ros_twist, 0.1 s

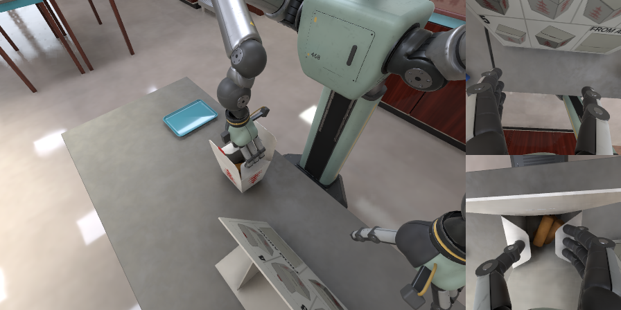R 498 11 969, -12 0 -99, 0 100 0, 63, tips 0 -41 145, 23 40 147, 0 40 146, -23 40 147. L 517 449 1069, 0 0 -100, 0 -100 0, 126, tips 0 76 145, 23 -74 147, 0 -74 147, -23 -74 147. Base. Camera 789 358 1531, -36 -50 -79, -78 62 -4

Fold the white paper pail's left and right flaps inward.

right_twist: {linear: {x: -0.005, y: 0.001, z: -0.023}, angular: {x: 0.00, y: 0.00, z: 0.00}}
right_gripper: {position: 0.064}
right_thumb: {thumb_x: 0.000, thumb_y: 0.000, thumb_z: 0.000}
right_index: {index_x: 0.000, index_y: 0.000, index_z: 0.000}
right_middle: {middle_x: 0.000, middle_y: 0.000, middle_z: 0.000}
right_ring: {ring_x: 0.000, ring_y: 0.000, ring_z: 0.000}
left_twist: {linear: {x: 0.000, y: 0.000, z: 0.000}, angular: {x: 0.00, y: 0.00, z: 0.00}}
left_gripper: {position: 0.126}
left_thumb: {thumb_x: 0.000, thumb_y: 0.000, thumb_z: 0.000}
left_index: {index_x: 0.000, index_y: 0.000, index_z: 0.000}
left_middle: {middle_x: 0.000, middle_y: 0.000, middle_z: 0.000}
left_ring: {ring_x: 0.000, ring_y: 0.000, ring_z: 0.000}
cmd_vel: {linear: {x: 0.000, y: 0.000}, angular: {z: 0.00}}
